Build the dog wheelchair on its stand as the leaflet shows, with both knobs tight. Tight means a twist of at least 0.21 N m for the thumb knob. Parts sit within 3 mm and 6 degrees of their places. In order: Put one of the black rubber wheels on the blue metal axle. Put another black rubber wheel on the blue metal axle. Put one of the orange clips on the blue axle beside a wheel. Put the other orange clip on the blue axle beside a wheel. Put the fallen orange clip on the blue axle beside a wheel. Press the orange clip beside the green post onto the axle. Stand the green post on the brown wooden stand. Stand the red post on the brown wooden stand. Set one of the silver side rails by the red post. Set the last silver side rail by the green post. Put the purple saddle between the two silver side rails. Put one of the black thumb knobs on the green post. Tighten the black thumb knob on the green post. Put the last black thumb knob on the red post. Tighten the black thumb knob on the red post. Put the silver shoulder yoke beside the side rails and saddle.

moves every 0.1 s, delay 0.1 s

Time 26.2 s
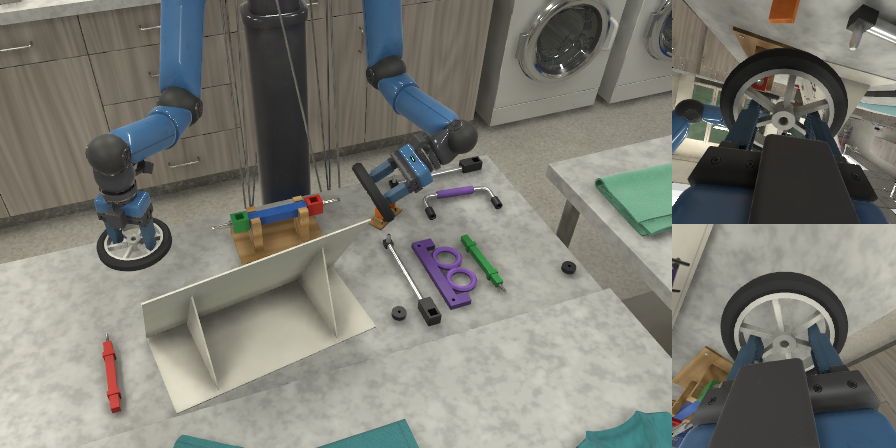C542 R401740493500600500402500518061e417704568 L522736529415542468540511409061e536711619

L480495513507498515500
L482497512507498513500
L484500511506498512500
L488502508504498510500
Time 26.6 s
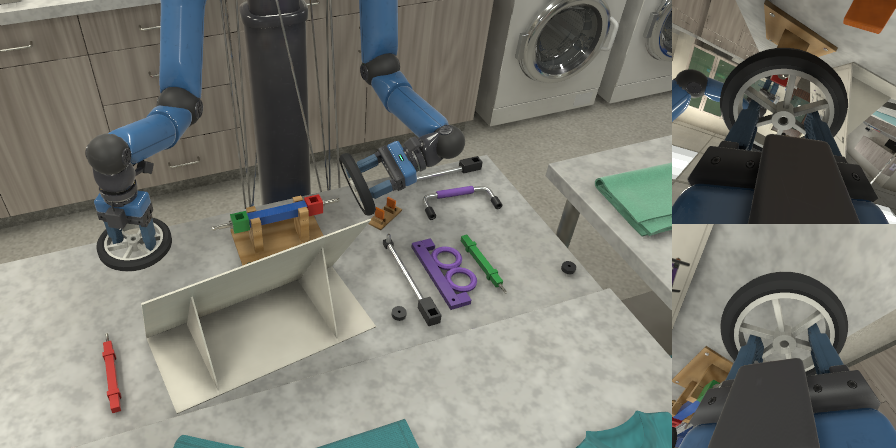C542 R401740493500600500402500518061e417704568 L514734535409527468539530413061e533712625

L491504505502499508500
L494507503501500506500
L497510501500500504500
L499511500499500504500
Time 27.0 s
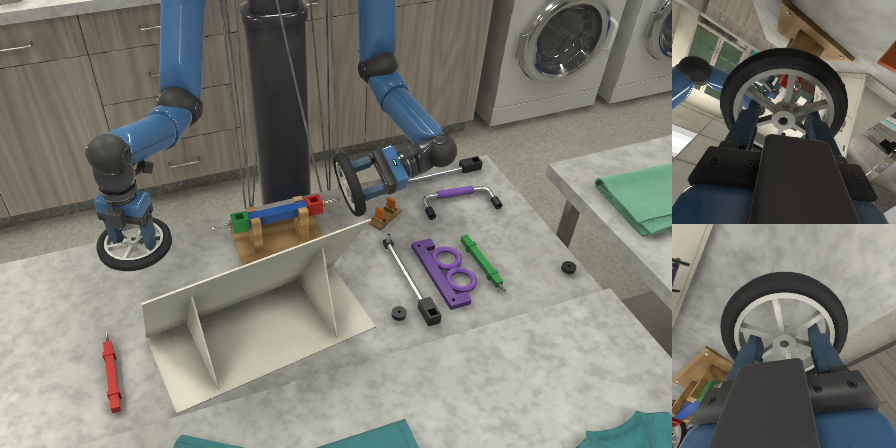C542 R401740493500600500402500518061e417704568 L510737537407517468537537415061e531712627

L499512500499500503500
L499511500499500503500
L499510500499500503500
L499508500499500502500
